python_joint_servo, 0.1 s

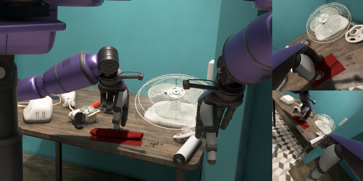R joints 94 36 -121 108 -108 25 -164, 657 -107 912, 0 0 -100, 42 91 0, 168, tips 26 -19 216, 37 182 218, 7 183 219, -22 184 213, -49 181 180. L joints 1 20 -22 125 -14 -111 76, 536 385 820, -4 -7 -100, -54 -84 8, 51, tips 26 -44 217, 41 -121 220, 11 -121 219, -17 -70 116, -37 -68 104. Torso joints 598. Camera -41 -1032 1406, 40 87 -27, 91 -41 5
right.servo_j([1.649, 0.637, -2.120, 1.885, -1.891, 0.434, -2.862])
right.gripper.move(0.168)
right.move_thumb(0.026, -0.019, 0.216)
right.move_index(0.037, 0.182, 0.218)
right.move_middle(0.007, 0.183, 0.219)
right.move_ring(-0.022, 0.184, 0.213)
right.move_little(-0.049, 0.181, 0.180)
left.servo_j([0.023, 0.358, -0.387, 2.185, -0.247, -1.944, 1.327])
left.gripper.move(0.051)
left.move_thumb(0.026, -0.044, 0.217)
left.move_index(0.041, -0.121, 0.220)
left.move_middle(0.011, -0.121, 0.219)
left.move_ring(-0.017, -0.070, 0.116)
left.move_little(-0.037, -0.068, 0.104)
torso.move(0.598)

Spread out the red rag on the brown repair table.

right.servo_j([1.649, 0.637, -2.120, 1.886, -1.892, 0.434, -2.862])
right.move_thumb(0.026, -0.018, 0.216)
left.servo_j([0.039, 0.348, -0.319, 2.182, -0.131, -1.975, 1.296])
left.gripper.move(0.070)
left.move_thumb(0.026, -0.034, 0.217)
left.move_index(0.041, -0.130, 0.220)
left.move_middle(0.011, -0.130, 0.219)
left.move_ring(-0.018, -0.071, 0.115)
left.move_little(-0.037, -0.069, 0.103)
